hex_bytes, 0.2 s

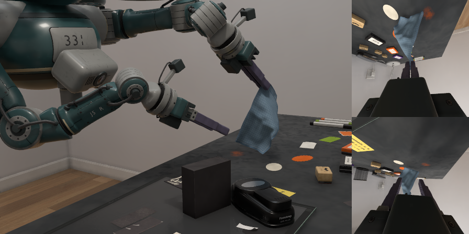R 84 201 861, 76 50 42, -48 0 88, 46. L 202 113 919, 59 65 47, -62 -1 78, 2. Camera 300, -1 20 98, 100 3 0

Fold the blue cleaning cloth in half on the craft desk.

7FE77780389A7FF85C6BD84571A78A8027357FFFFD
